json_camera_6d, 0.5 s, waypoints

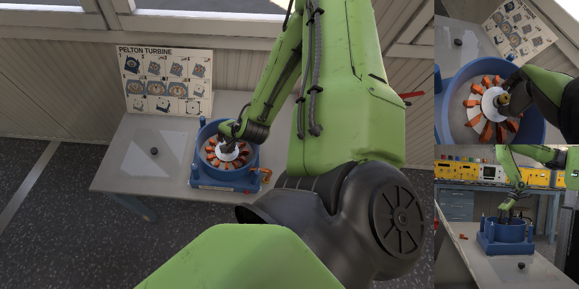R 37 0 678, 4 56 83, -43 -74 52, 39, tips 15 20 124, 24 74 125, 6 74 125, -10 40 66. Base. Head -37 57. Camera 707, 0 -54 -84
{"arm": {"position": [0.037, 0.000, 0.678], "rotation": [-0.901, 0.376, -0.215, -0.432, -0.738, 0.519], "gripper": 0.039, "thumb": [0.015, 0.020, 0.124], "index": [0.024, 0.074, 0.125], "middle": [0.006, 0.074, 0.125], "ring": [-0.010, 0.040, 0.066]}, "base": [0.000, 0.000, 0.000], "head": [-0.651, 1.001]}

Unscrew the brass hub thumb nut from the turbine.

{"arm": {"position": [0.037, 0.000, 0.678], "rotation": [-0.901, 0.378, -0.214, -0.432, -0.736, 0.521], "gripper": 0.028, "thumb": [0.015, 0.025, 0.124], "index": [0.024, 0.069, 0.125], "middle": [0.006, 0.069, 0.125], "ring": [-0.010, 0.041, 0.065]}, "base": [0.000, 0.000, 0.000], "head": [-0.650, 1.000]}
